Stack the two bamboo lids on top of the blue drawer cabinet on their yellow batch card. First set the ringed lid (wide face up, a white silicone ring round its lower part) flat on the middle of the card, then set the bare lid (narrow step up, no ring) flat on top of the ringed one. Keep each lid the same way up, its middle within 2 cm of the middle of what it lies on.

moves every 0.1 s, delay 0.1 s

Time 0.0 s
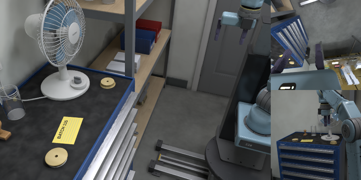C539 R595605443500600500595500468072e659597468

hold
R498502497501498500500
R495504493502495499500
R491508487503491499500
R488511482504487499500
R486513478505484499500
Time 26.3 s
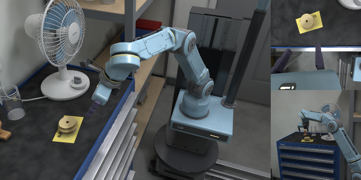C539 R471641406451587508517500599072e548614462

done
